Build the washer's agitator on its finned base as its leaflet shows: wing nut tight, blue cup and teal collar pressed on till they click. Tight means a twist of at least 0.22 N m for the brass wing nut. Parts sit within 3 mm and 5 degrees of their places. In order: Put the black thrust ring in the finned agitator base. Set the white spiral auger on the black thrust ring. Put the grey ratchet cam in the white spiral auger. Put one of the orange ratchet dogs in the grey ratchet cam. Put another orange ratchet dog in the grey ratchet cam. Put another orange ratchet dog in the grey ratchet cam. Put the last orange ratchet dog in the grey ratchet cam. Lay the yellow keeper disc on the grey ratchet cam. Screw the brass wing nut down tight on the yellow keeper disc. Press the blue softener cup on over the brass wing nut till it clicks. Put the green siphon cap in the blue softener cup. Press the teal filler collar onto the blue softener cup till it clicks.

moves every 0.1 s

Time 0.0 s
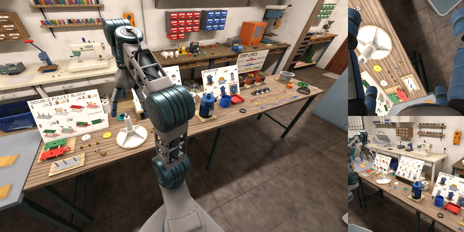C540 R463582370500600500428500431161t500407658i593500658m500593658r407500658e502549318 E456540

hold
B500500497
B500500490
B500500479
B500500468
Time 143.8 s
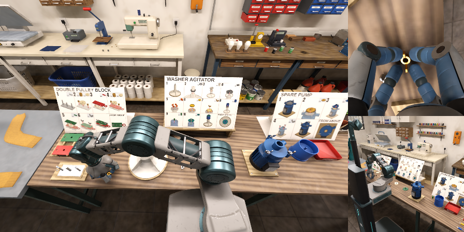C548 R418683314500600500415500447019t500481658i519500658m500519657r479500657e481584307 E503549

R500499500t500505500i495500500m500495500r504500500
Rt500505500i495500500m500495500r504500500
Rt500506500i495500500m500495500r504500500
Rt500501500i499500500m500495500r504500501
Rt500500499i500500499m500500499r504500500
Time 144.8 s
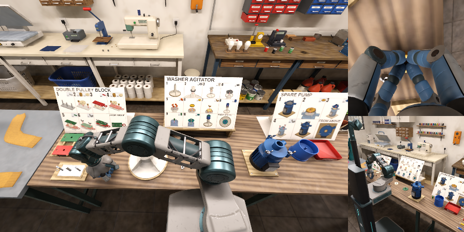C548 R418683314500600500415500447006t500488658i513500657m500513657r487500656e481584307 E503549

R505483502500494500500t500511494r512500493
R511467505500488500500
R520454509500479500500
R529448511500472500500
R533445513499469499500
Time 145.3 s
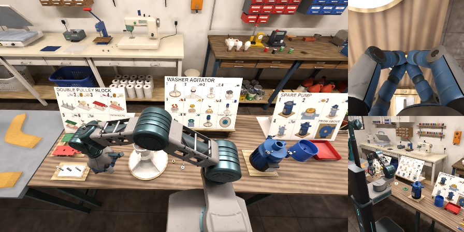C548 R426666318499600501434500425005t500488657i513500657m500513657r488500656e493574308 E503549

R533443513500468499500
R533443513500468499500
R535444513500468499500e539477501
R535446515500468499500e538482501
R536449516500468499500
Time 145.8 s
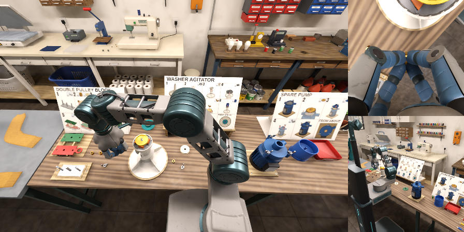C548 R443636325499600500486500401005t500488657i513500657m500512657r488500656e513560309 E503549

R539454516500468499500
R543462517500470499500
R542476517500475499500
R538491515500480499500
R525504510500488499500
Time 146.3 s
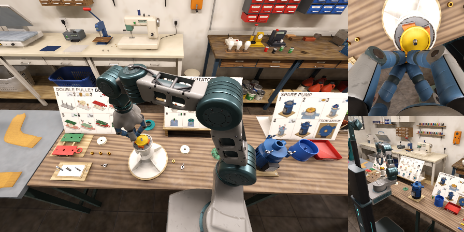C548 R464620334499600500534501406005t500488657i513500657m500512657r488500656e532552309 E503549

R513509504
R504508501500500499500
hold
hold
Rm501484491r511500494
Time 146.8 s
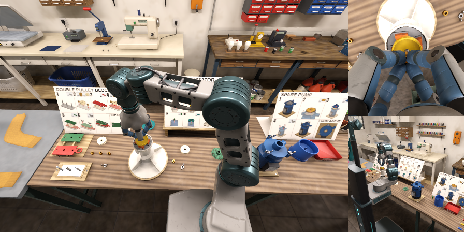C548 R467622335500600500538500407005t500488657i513500657m500512657r488500656e535552308 E503549

R499500500501500499500m501484491
R498502498505500498500m501484491
R498504495511500496500m501484491
R499505494515500493500m501484491
R499506494517500492500m502484491
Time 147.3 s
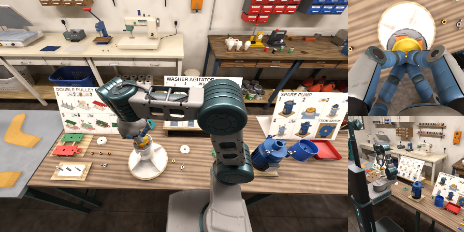C548 R467624334506599515538512408005t500489657i513500657m500512657r488500656e530551304 E503549

R499506496513500494500m502484491
R501504498m502484492
R502502501m502484492
R502502502m502485492
R501502503m502485491
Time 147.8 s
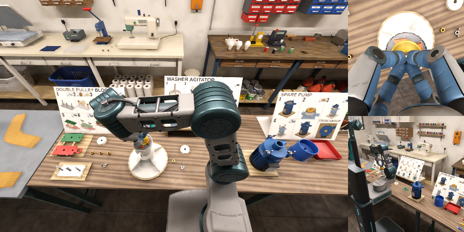C548 R467626334510597524539518410004t500489657i513500657m500512657r488500656e525551302 E503549

R501501503m502485491
R501501504494500503500m502485491
R502501506486500506500m502486492
R503501506484500508500r508500496
R502501504485500507500t501510495r511500494
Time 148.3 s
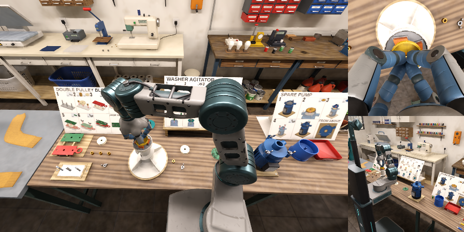C548 R467627335503600506538505408002t500489657i513500657m500509656r489500655e531552306 E503549

R502500502490500505500
hold
R500499500
hold
R500500501t501511494i483500490m500485491r512500492
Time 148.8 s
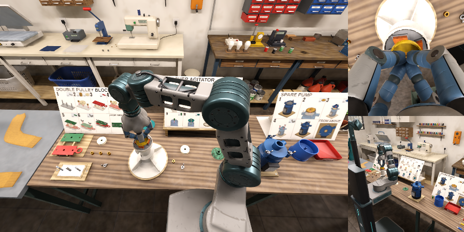C548 R468627335500600500538500408002t500489657i512500657m500509656r490500655e534553308 E503549

R500501501t501519489i471500481m500474482r524500484
R500503501t501522486i467500477m500470478r528500480
R500503501t500509495i486500492m500487492r512500493
Rt500499500i501500500m500501500r499500500
Rt500497500i504500500m500503500r496500500
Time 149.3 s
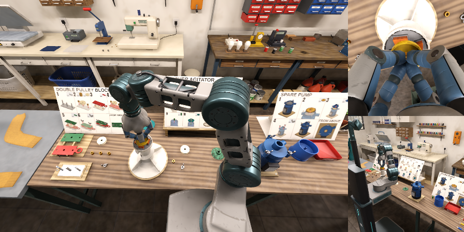C548 R468627335500600500538500407003t500488657i513500657m500510656r490500655e534553309 E503549

R500502501t500495500i505500500m500505500r494500500
Rt500496500i504500500
Rt500497500i503500500m500505501r496500501
Ri501500500
R500501499500502500500m500505502r501500501
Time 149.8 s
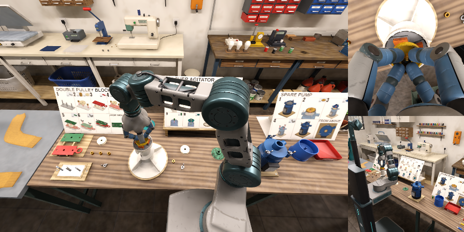C548 R468627335500600500538500407012t500483657i518500657m500514655r484500655e534553309 E503549

R500501499500520500500m500505502r502500500
R500501499500542500500
R500501499500555500500
R500500499500559500500
R500500500500560500500
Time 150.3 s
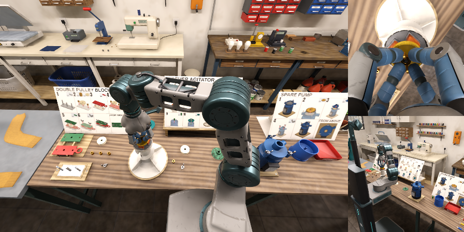C548 R468628335500600500456500410017t500482657i518500657m500518657r486500655e535552308 E503549

R500500500500559500500m500499500
R499500500499559500500t500501500m500498499
R499501500499559500500
R500500501500559500500m500498499
R500500501500559500500m500498499
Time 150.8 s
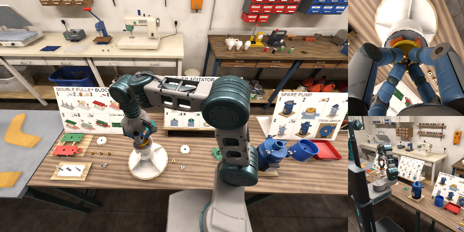C548 R468628335500600500400500496016t500482658i518500657m500517657r486500655e534552309 E503549

R500500501500559500500t500501499m500497499e500503501
R500499501500559500500
R501499500500559500500
R501500500499559500500m500497499
R501500501499559500500t500501500
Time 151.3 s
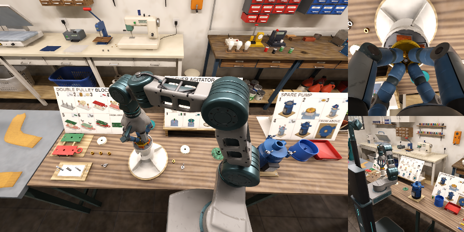C548 R468628335500600500450501586014t500483657i518500657m500516656r486500655e534552309 E503549

R501499500500559500500
R501500500500560500500
R501500500500560500500
R500500500500559500500m500497498
R500500500500559500500m500497498e502503500
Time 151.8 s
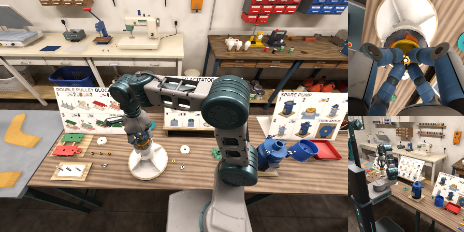C548 R468628335500600499553500585014t500483657i518500657m500515656r486500655e534552309 E503549

R500500500500559500500
R500500500500559500500
R499500500500559500500
R499500500501558500500
R500500501501540500500
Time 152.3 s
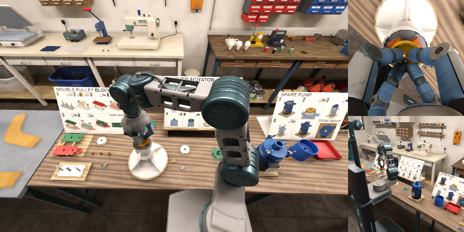C548 R468628335500600500600500496013t500483657i518500657m500515656r486500655e534552309 E503549

R500500501500517500500
Rr501500500
Rt500501499
R500499500500499500500r502500499
R500492500500495500500
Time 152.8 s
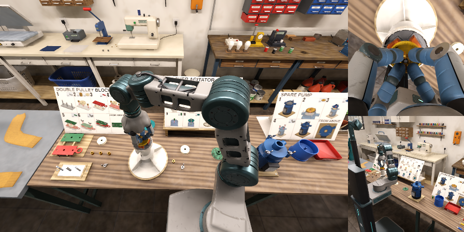C548 R468628335500600500600500490013t500483657i518500657m500515656r486500656e534552309 E503549

R499484501500489500500
R500485500500474500500
R500493500500458500500t500498501m500501501r499500501
R500499500500449500500m500504502r497500502
R500501500500447500500r496500502
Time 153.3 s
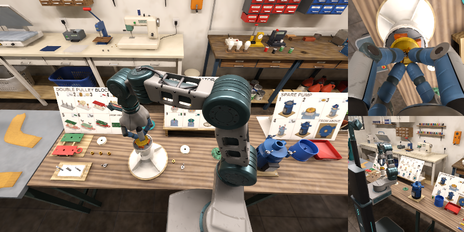C548 R467623335500600500585500552014t500482657i518500657m500515656r485500656e535551309 E503549

R500500500500446500500m500504502r496500502
R500500500500446500500r497500501
R500500500500447500500
R500500500500447500500e499504501
R500500500500447500500
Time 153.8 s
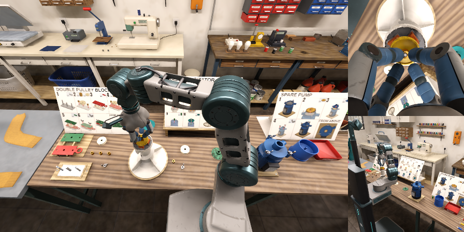C548 R467623335500600500504500600017t500482657i518500657m500518657r482500657e535552309 E503549

R501500500500447500500
R500500499500447500500
R500500500500447500500
R501500500500446500500
R500500500500446500500
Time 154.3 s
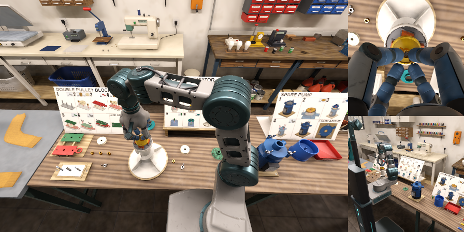C548 R468623335500600500419500558017t500482657i518500657m500518657r482500657e535552309 E503549

R500500500500447500500
R500500500500447500500
R500500500500447500500
R500499499500447500500
R500499499500447500500
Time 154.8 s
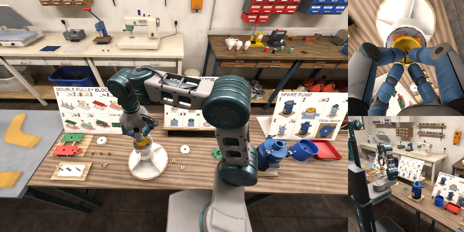C548 R468623335500600499406500465017t500482657i518500657m500518657r482500657e535552309 E503549

R500500500501447500500
R500500501501447500500
R500500500500446500500e501503500
R501500500500447500500
R501500500500448500500
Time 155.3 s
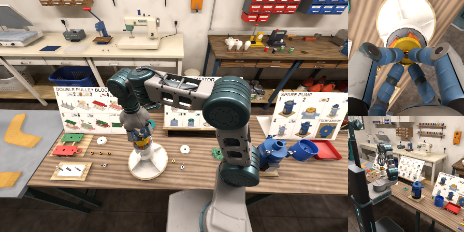C548 R468623335500600500476500403017t500482657i518500657m500518657r482500657e535552309 E503549

R500505500500460500500
R500511500500475500500
R501512500500489500500
R500509500500498500500
R500506500500518500500
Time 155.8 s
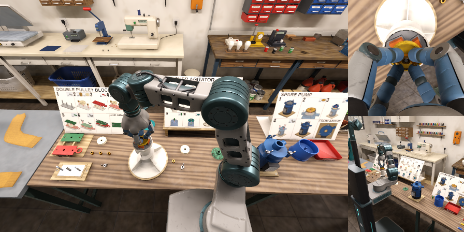C548 R468627335500600500505500400018t500482657i518500657m500518658r482500657e534552309 E503549

R500502500500540500500
R500500500500552500500
R500500501500555500500
R500500501500556500500
R501500500500556500500e502503500
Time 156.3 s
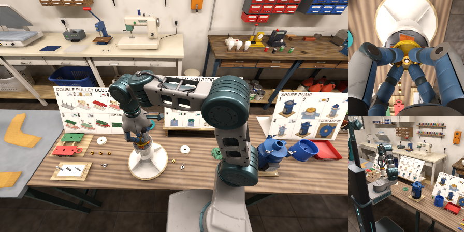C548 R468628335500600500421500438018t500482657i519500658m500518658r481500658e534552309 E503549

R500500500500555500500i501500500
R500500500500555500500i500500499
R500500500500556500500i500500499
R500500500500556500500i499500500
R500500500500555500500
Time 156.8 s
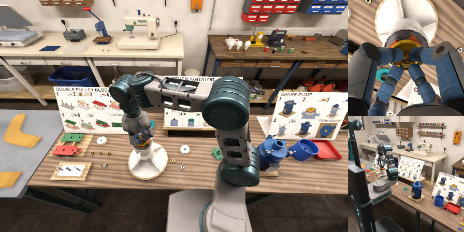C548 R468628335500600500406500534018t500482657i519500657m500518658r481500658e534552309 E503549

R500500500500555500500
R500500501500555500500
R500500501500556500500
R500500500500556500500
R500500500500555501500e502503501
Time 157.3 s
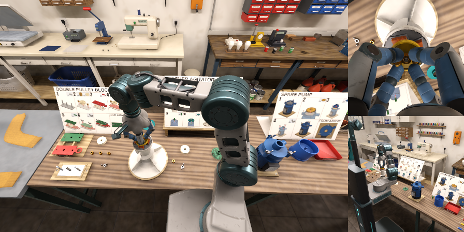C548 R468628335501600500480500598018t500482657i519500658m500518658r481500658e534552309 E503549

R500500500500555501500
R501501500500556500500i499500499
R500501500499556500500i498500499
R500500501500555500500
R500500501500555500500
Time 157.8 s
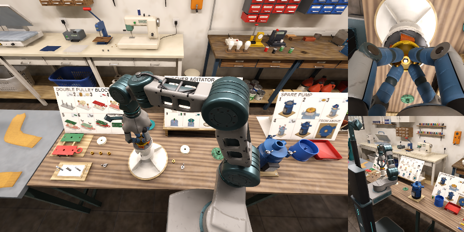C548 R468628335500600500572500569018t500482657i519500657m500518658r481500658e534553309 E503549

R500500500500555500500
R500499500500556500500
R500499500500554500500
R500500500500537500500
R500500500500516500500
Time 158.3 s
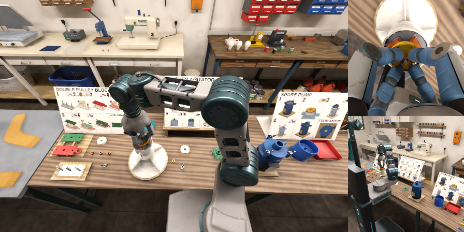C548 R468628335500600500600500492018t500482657i518500657m500518658r481500658e534552309 E503549

hold
hold
R500490500500494500500
R501482500500486500500r502500499
R501486500500470500500
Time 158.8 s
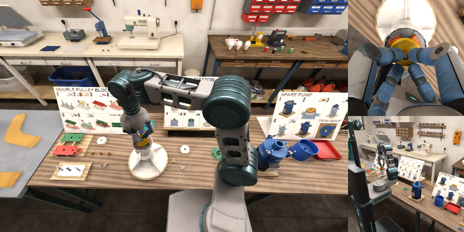C548 R468623335500600500600500506018t500482657i518500657m500518658r482500657e535552309 E503549

R500495500500455500500i501500500r501500500
R500499500500448500500
R500500500500447500500r499500500e502504500
R500500500500447500500
R500500500500447500500
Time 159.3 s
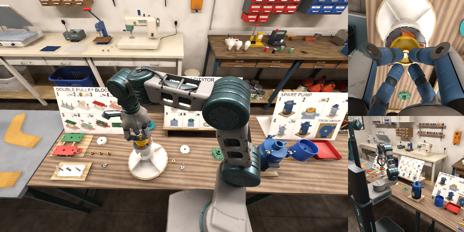C548 R467623335500600500553500585018t500482657i519500657m500518658r482500657e534552309 E503549

R499500500500447500500
R500500500500447500500
R501500500500446500500
R500500500500446500500
R499500500500447500500
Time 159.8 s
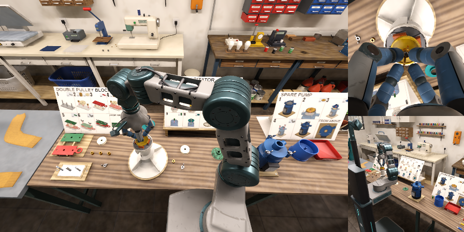C548 R468623335500600500459500591018t500482657i519500657m500518658r481500657e535552308 E503549

R500500500500447500500
R500500500500447500500
R500500500500447500500
R500500500500447500500
R500500500500447500500e500504501
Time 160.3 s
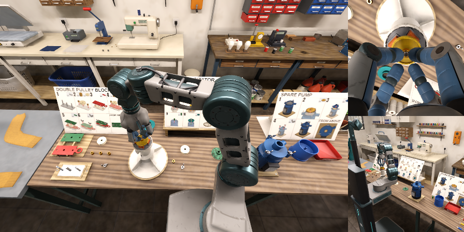C548 R468623335500600500402500517018t500482657i519500657m500518658r481500657e535552309 E503549

R500500500500447500500
R501500500500446500500
R500500500500446500500
R500500500501447500500
R500500500501447500500
